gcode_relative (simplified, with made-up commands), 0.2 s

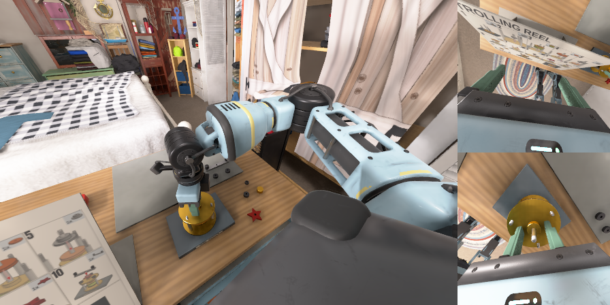R 439 -134 104, 1 0 -100, 81 -58 1, 43. L 436 283 338, 0 0 -100, 0 -100 0, 110. Base. Head -38 39. Camera 180 -53 505, 61 -48 -63, -62 -79 0

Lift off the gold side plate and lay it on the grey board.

T1 G91 G1 X0.0 Y-0.1 Z-0.4 A0.3 B0.4 C0.0 S17.7
